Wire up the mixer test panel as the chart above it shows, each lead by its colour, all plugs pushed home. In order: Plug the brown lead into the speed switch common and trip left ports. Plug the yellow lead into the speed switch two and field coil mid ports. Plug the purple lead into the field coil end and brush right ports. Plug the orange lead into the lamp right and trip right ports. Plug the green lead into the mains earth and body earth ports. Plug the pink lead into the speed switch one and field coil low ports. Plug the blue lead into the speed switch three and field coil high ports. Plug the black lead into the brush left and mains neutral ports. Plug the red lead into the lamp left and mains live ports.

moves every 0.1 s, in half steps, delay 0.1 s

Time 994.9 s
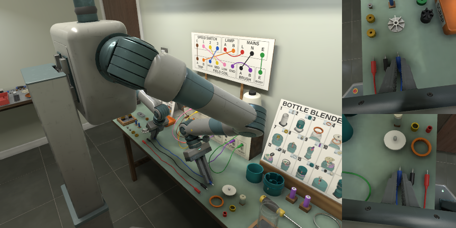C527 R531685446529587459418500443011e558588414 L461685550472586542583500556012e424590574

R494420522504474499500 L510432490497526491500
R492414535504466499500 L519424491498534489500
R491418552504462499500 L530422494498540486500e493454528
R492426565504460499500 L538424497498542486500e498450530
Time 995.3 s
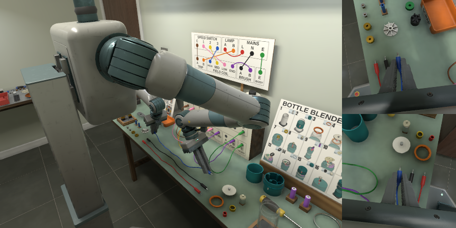C527 R530671451535588467428502431011e562582417 L463673548484588544591496541012e422586578

R493440578504460499500 L550430500498542486500e502450528
R495452588504458499500 L557436502498542486500e501452527
R497462593506460497500 L564444503498542486500e501454524
R497468596507460499500 L569450506498544486500e499452523
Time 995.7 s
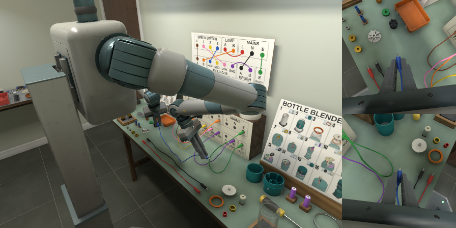C527 R529661465542588478447505415011e562575427 L472662549503590544598488517012e421577583

R497470596507460499500 L572456509498544486500e495452521
R496470597507458499500 L575458509498544486500e492452521
R496470597507458499500 L575458509498542486500e489452521
R497472596507458499500 L576460508498542486500e487454521
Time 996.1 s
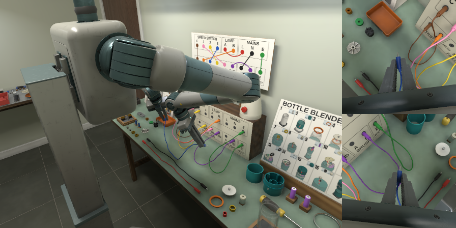C527 R529656482547588493469508405011e560568438 L484654551522589540598480491012e421569587

R497472596507458499500 L579464508496542484500e487456518
R497472596507458499500 L580472507496542484500e485460517
R497470596508458500500 L582484505496544484500e490466512
R497470596508458500500 L581498504498544486500
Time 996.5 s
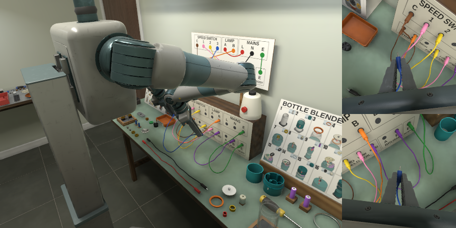C527 R528652499547588508494512401011e559561446 L498649552538587530590471468012e419561590

R499472595507460499500 L579516502498544486500
R497474596506460500500 L576530499496542484500
R503476599507458499500 L569544498496542484500
R507480598507458499500 L562554496496542484500e509514495
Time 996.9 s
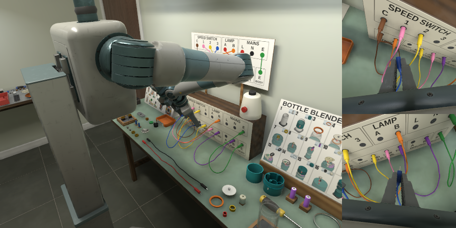C527 R528647517544587522518515403011e557554451 L512652553552584517576464446012e418559591

R516490595507458499500 L555560495496544484500e514518492
R523498588508460500500 L551562493498542486500e522520491
R529508574508460500500 L543554493498532489500e524522488
R529512557506464500500 L537546493499522493500e529522487
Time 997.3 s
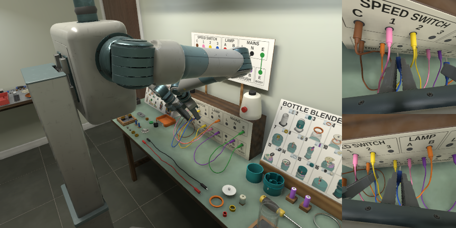C527 R530646534537586535542519411011e556549454 L523662553561579501557457430012e420562590

R526512536506474500500 L524532494499512496500e524518488
R518510522503484500500 L516520493e520514492
R508504509 L507508496e511508495
L503502497e509504497
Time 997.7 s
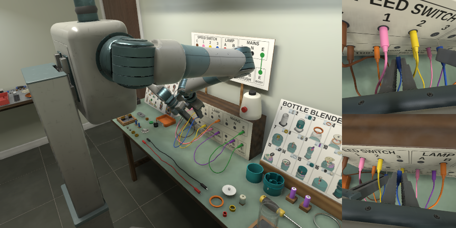C527 R535648541531585543555521419011e558549453 L527668552563577495550455426012e424565588

Le507500499
hold
R500498497
hold
hold
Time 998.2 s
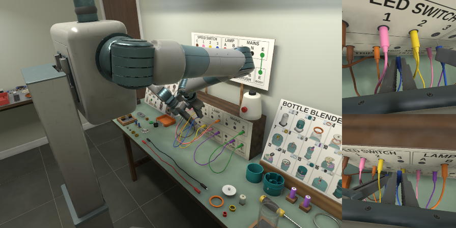C527 R535648541531585543555521419011e558549453 L527669552563577496550455426012e424565588

hold
R499498496
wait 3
R503498497 L501498499
R506498500 L506498500
R508498503 L510498502
R510498505 L511498503
